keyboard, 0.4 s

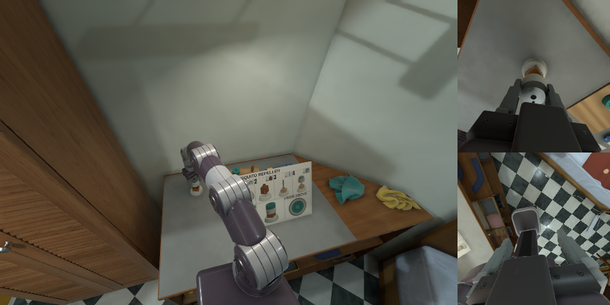R 398 492 -155, 0 100 0, 22 0 -98, 94. L -192 774 587, 0 100 -1, 75 1 66, 50. Base. Head 77 43. Camera 873, 0 68 73, 100 0 0

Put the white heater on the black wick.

L> d1 f9 x20
